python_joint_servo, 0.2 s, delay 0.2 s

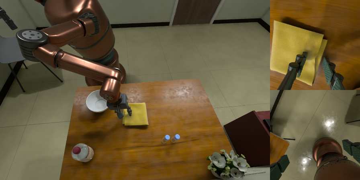R joints 153 39 -91 74 -45 100 -112, 504 81 391, 0 0 -100, 0 -100 0, 138. L joints 121 39 115 111 76 62 102, 391 717 30, -12 14 -98, 65 -74 -18, 46. Torso joints 121. Camera 586 941 739, -43 -33 -84, -63 77 1
right.servo_j([2.666, 0.683, -1.584, 1.287, -0.783, 1.749, -1.956])
right.gripper.move(0.138)
left.servo_j([2.119, 0.677, 1.999, 1.944, 1.323, 1.074, 1.783])
left.gripper.move(0.046)
torso.move(0.121)

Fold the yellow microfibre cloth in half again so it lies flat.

right.servo_j([2.667, 0.682, -1.584, 1.285, -0.783, 1.750, -1.956])
left.servo_j([2.114, 0.679, 2.005, 1.946, 1.331, 1.067, 1.777])
left.gripper.move(0.039)
